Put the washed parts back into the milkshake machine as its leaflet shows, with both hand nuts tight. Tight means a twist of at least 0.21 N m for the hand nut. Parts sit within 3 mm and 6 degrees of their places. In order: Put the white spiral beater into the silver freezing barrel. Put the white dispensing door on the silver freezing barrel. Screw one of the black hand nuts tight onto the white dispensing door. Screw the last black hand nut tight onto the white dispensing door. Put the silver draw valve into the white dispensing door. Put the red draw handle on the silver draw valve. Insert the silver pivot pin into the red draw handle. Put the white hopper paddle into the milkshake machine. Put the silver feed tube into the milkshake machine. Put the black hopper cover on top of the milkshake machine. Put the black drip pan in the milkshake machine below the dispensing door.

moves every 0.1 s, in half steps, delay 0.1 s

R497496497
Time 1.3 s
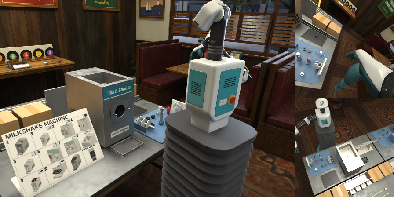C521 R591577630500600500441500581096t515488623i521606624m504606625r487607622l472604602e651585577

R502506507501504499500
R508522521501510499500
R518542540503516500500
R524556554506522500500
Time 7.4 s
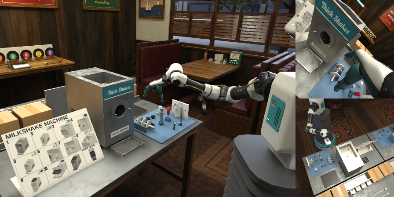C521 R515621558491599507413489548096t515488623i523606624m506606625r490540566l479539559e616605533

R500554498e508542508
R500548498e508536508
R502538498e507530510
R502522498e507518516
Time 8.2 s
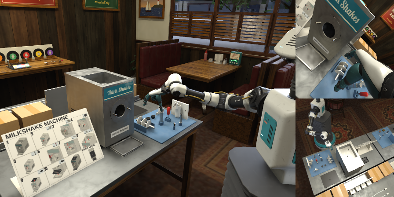C521 R515632558490599507413488548096t515488623i523606624m506606625r490540566l479539559e617614536

hold
hold
E489495
E464483
E430467
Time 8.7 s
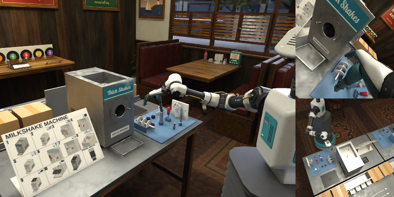C521 R515633558491599507413488548096t515488623i523606624m506606625r490540566l479539559e617614536

E397452
E374441
E363436
E367437
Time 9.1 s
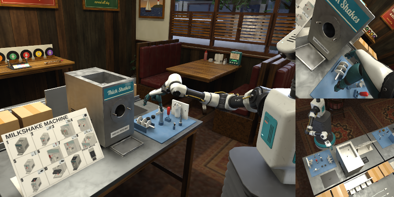C521 R515633558491599507413488548096t515488623i523606624m506606625r490540566l479539559e617614536

E385446
E418461
hold
hold
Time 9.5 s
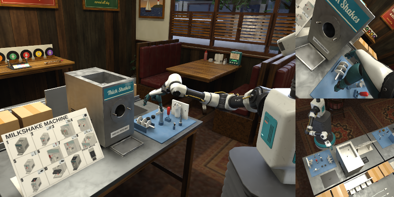C521 R515633558491599507413488548096t515488623i523606624m506606625r490540566l479539559e617614536

hold
hold
hold
hold
hold
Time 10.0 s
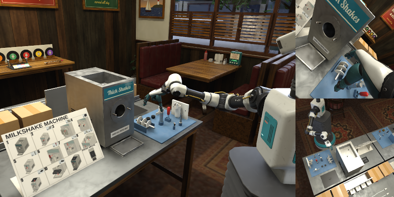C521 R515633558491599507413488548096t515488623i523606624m506606625r490540566l479539559e617614536

R500520513500506503500t500510501i500487501m500489500
R500544528503512505500t500512501m500488500
R498570547505518507500t500507501i501494500m500489500
R496580556508522509500t500505500i501498500
R499586556508522512500t500507501i500496500m500497500r500500499
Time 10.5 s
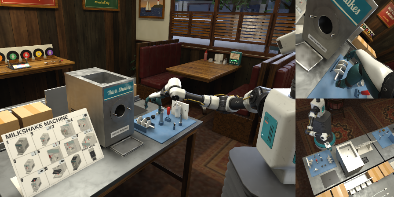C521 R514642565488599510418485555081t515498624i524594625m506594625r490540566l479539559e617621532

R502580548508522512500t500503500i500498500m500499500
R506564541508518512500t500506501i500497501m500496500l500500499
R505548532507514508500t500498499i500501500m501500500l500499500
R503524518
